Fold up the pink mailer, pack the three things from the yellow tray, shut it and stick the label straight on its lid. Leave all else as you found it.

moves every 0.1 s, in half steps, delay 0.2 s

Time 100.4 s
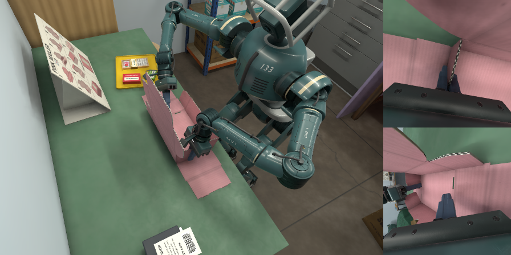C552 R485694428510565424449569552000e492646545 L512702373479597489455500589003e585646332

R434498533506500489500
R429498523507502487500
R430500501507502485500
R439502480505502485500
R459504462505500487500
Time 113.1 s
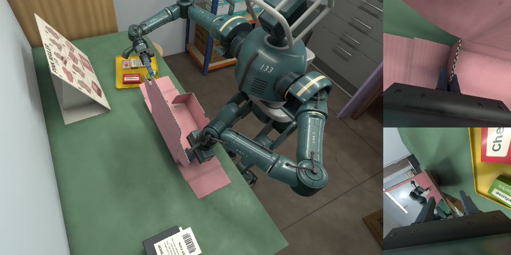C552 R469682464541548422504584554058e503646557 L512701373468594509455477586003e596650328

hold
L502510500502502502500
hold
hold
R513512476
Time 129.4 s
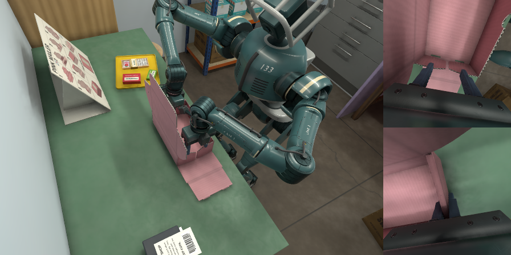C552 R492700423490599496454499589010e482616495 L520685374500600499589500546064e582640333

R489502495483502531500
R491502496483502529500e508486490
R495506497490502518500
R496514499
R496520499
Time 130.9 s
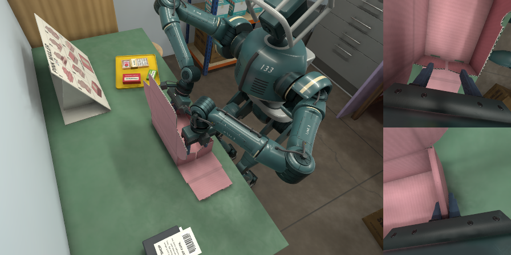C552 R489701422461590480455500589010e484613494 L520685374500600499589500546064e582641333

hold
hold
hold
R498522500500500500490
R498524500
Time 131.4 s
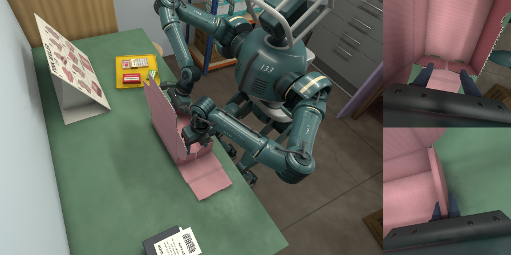C552 R489701422461590480455500589009e484613494 L520685374500600499589500546064e582641333

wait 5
R498514500
R498506500500500500514
R498496500500500500505
R498490498500502500509
R498490498
hold
hold
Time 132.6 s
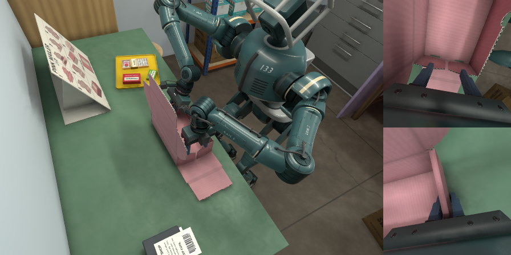C552 R489700421461590480455500589021e484612494 L520685374501600499589500546064e582641333

hold
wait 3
R498504500500498500489
R498506500500496500480
R498506500
hold
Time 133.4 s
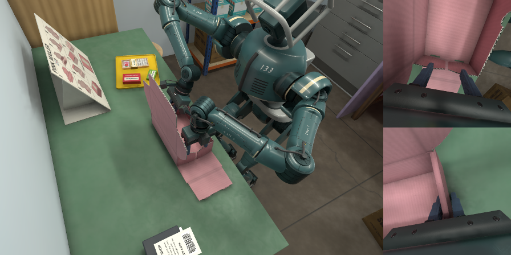C552 R489700421461590480454500589016e484612494 L520685374501600499589500546064e582640333

R498502500500500500500
hold
L500504500
R498504500 L500498500
R498508500 L500494500
R498512500 L498488502500500500505
R498514500 L500480500502496502500
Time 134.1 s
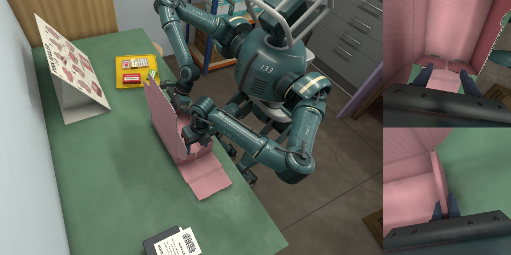C552 R489700421461590479453500588009e484612495 L520685374501600499589500546064e582640333

L502476498503492505497
L505478497507486506500
L505482495513480507496
L508484490515478507500
L513488487515476507500
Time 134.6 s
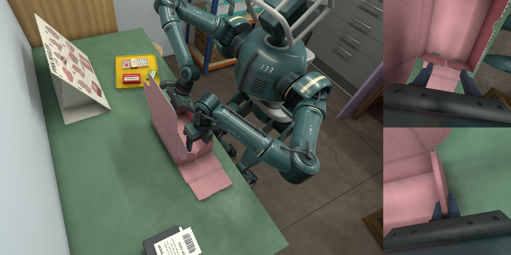C552 R489700421461590479453500588009e484613495 L521679374497600503585501553064e584639332

L514492481517476508500
L515494477519476508500
L515496477519474506503
L515498477520474504497
L513500476522476501500
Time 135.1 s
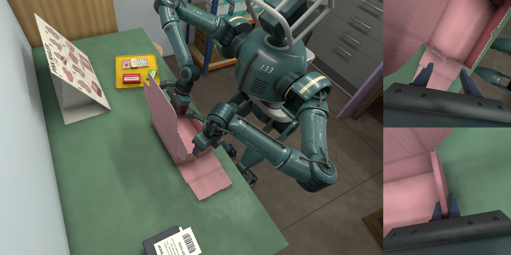C552 R489700421461590480453500588009e484613495 L525676369487598517570497571064e596641328

L514502474525474499500
L514502474525474499500
L514502472525476499500e546506496
L514502472525476499500
L515502470527474500503
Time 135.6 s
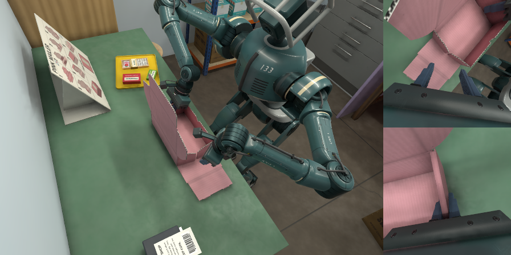C552 R489700421461590479453500588009e484613495 L529676363480592534551481584061e609645325

L515504470527474498500
L513502470525474497495
L513504470525474499500
L513504468525476499500
L513504468527478498500
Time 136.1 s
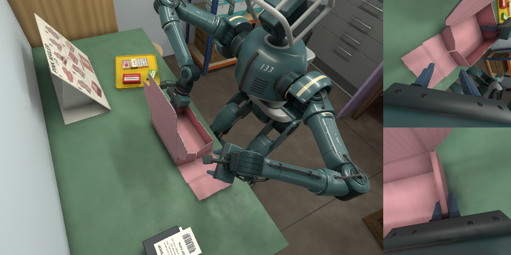C552 R489700421461590479453500588009e484612494 L532676355471582549529459586059e621647325

L515506470528478494500
L514508472526480491500
L514508474526484491500
L514510472529486490500
L514512472527486489500
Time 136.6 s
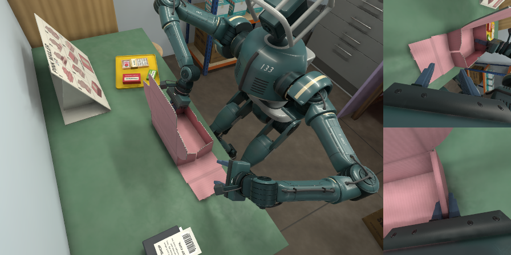C552 R489700421461590479453500588009e484612494 L536677346463570561510437577059e630650326

L514514474527486489500
L514514474524486491500
R498514500497500497500 L512514474523488491500
R498514502491500494500 L511514476523488491500
R498514502485500493500 L511514480522488493500
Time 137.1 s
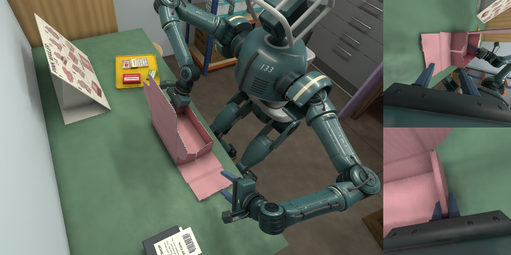C552 R489700421461590479453500588009e484612494 L540679339460556572494420559059e633652327

R498514502482500490500 L511512480520490494500
R498514502482500490500e489536549 L505508487511494496500
R497514503482500490500e488548555 Le498496500
R497514503484500490500
R498514502485500493500
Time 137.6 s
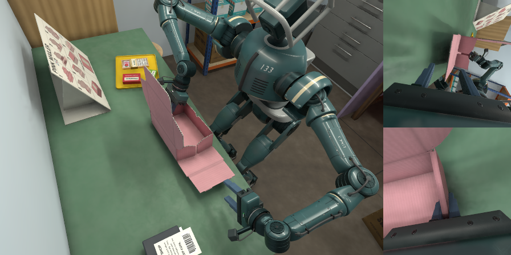C552 R489700422468589466454517587009e482617505 L543682334456547577485412545059e633654327

R500514502491502496500
R500514500497502497500
hold
R500514500
hold
hold
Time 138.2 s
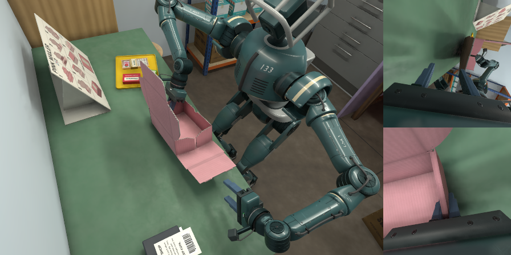C552 R488699422473587458455527585009e482622513 L542682334456547577485412545059e633653327

hold
R500514500500500500500
hold
L498502500
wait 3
L486514519
L473528539
L471528549
L473516547
R500514500505500503500 L477494542
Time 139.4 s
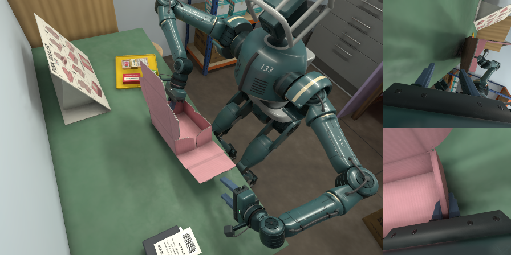C552 R488699422473586458455527585009e482622514 L539685338456547577485412545059e632654327

R500514498511500506500 L480478535
R500514498516500510500 L484482525500498500500
R500514498518500510500 L488494518
R500514498518500510500 L488504518
R500514498520500511500 L487508524502498500500
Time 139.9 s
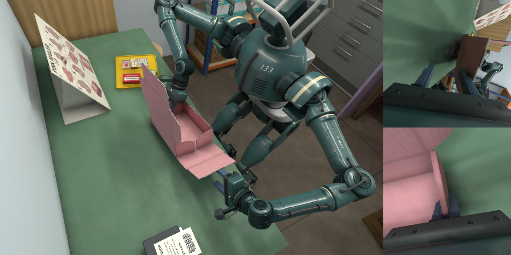C552 R489699422469588464454520587009e481620509 L534684348456547576485412545059e631655327

R500514498520500511500 L483510529
R500514498517500508500 L480504535
R500514500509500504500 L477492540496500499500
R500516500 L475482542494500499503
L473480541496500501503e482490496
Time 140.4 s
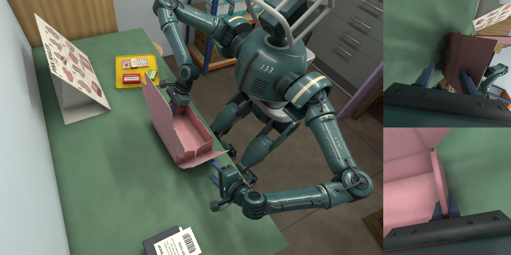C552 R489700421461590479453501588009e482616496 L529685356455547576484412545059e629656327

L473486539495500503497
L473490537493500503500
L475494540493500503495
L475498538493500503500
L475500538493500503500
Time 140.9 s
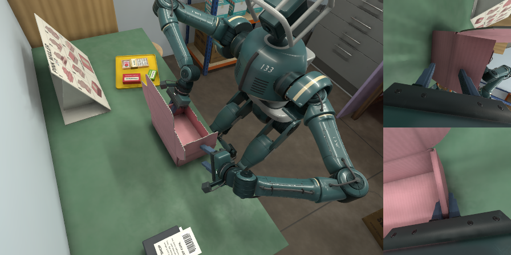C552 R489700421461590479453500588009e482616496 L523681367454550573485414549057e625654326

L479502530493500505500
L483504523493500505500
L489506514
L494504507498500500503
L498502502498500500503
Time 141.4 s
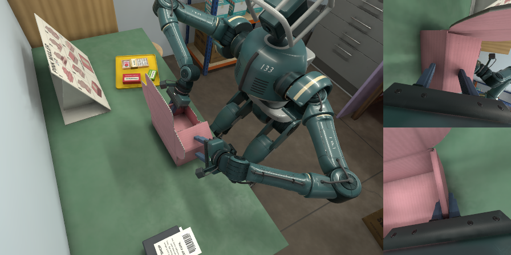C552 R489700421461590479453501588009e482616496 L518681375452553570488417555056e620655326

L498502502500500500503
L498502502500500500496
hold
hold
hold
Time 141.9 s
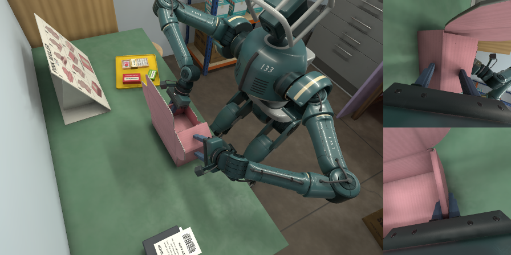C552 R489700421461590479453500588009e482616496 L518681376452554569488418555057e619655326

L498506502494498499500
L495510503484496497500
L495510503476496497504
L493510503473496494500e484472497
L493510505469494493495
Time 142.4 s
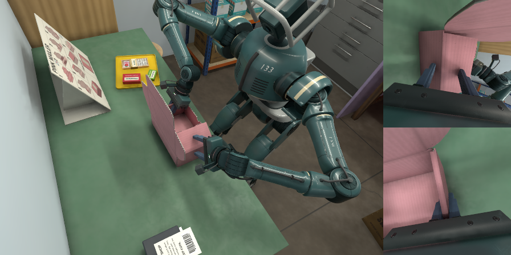C552 R489700421461590479453500589009e482616496 L517681376451558565487421560055e619653326

L493510503467492493492
L496510501467490493500
L496510501469490491497
L494510501469490491500
L494510501469490491500
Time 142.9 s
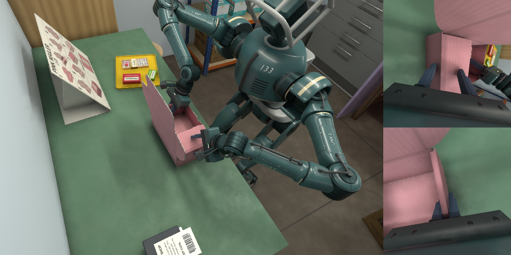C552 R489700421461590479453500589009e483616496 L516684377451578540477445580051e613645325

L494512501469488491500
L492514498467488491497
L493516496469488491507
L492518498471488494506
L495520497473488494500
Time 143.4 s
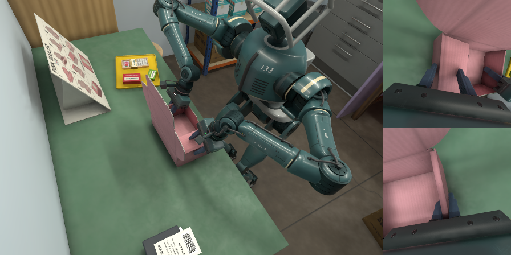C552 R489700421461590479454500589009e483616496 L515686377455588512466470589048e603639327

L497520497475488493504e449482518
L497524495481490494500
L495530497487492495490
L499534496493496496500
L498538498497498495490
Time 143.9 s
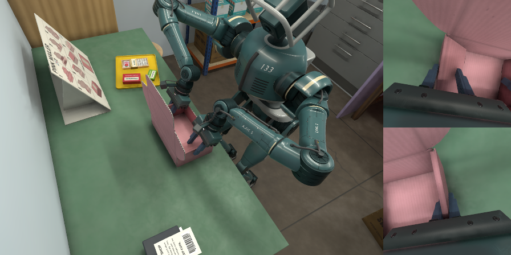C552 R489700421461590479454500589009e482616496 L514689376459590485455495589042e591635330

L501534496499498496490
L500530498500500498490
L503526497
L503528495503500497490
L504530491501500496490
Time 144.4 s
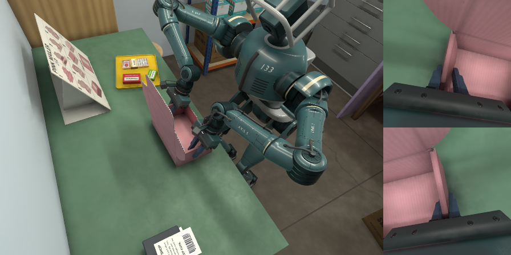C552 R489700421461590479454500589009e482616496 L515694374462590479453501588025e588636331

L506532491501498494490
L506532491499498494500
hold
hold
hold
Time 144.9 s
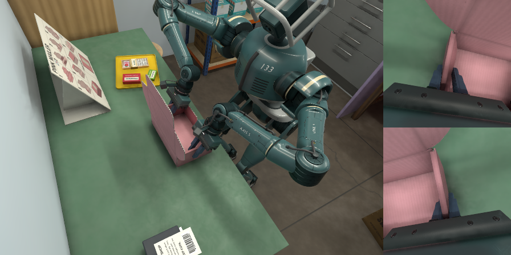C552 R489700421461590479454500589009e482616496 L515694374459589480453499588024e590637330

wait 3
L501522496500498492508
L498512502500498492514
L497502505499500494509
L495490505498500498500
hold
L498502502500500500497
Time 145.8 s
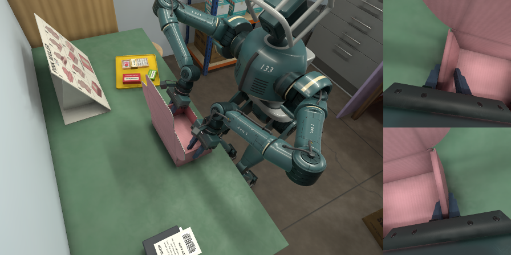C552 R489700421461590479454500589009e482616496 L514694375462590479453500588034e588637331

L498510502500500500508
L498516502
L498520502
L498524502e495504503
L498522502
